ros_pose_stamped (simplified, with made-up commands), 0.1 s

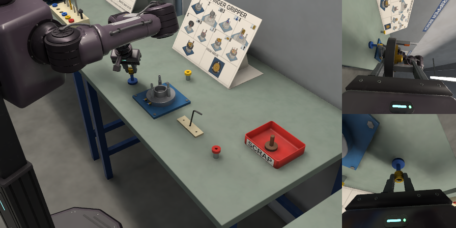R 519 5 65, 38 19 -91, -46 89 0, 24. L 451 204 173, 35 -94 0, 1 0 100, 68. Base. Camera -474 -1027 963, 60 50 -63, 61 -79 -4
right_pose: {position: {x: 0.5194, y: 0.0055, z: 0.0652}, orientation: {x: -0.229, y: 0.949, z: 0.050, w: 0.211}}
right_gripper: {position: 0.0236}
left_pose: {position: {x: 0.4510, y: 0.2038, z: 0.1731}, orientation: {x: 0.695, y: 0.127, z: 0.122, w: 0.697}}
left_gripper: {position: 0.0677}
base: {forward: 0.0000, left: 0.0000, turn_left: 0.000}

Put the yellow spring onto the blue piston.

right_pose: {position: {x: 0.5188, y: 0.0053, z: 0.0656}, orientation: {x: -0.229, y: 0.949, z: 0.050, w: 0.211}}
right_gripper: {position: 0.0003}
left_pose: {position: {x: 0.4506, y: 0.2033, z: 0.1764}, orientation: {x: 0.688, y: 0.125, z: 0.124, w: 0.704}}
left_gripper: {position: 0.0279}
base: {forward: 0.0001, left: 0.0000, turn_left: 0.000}
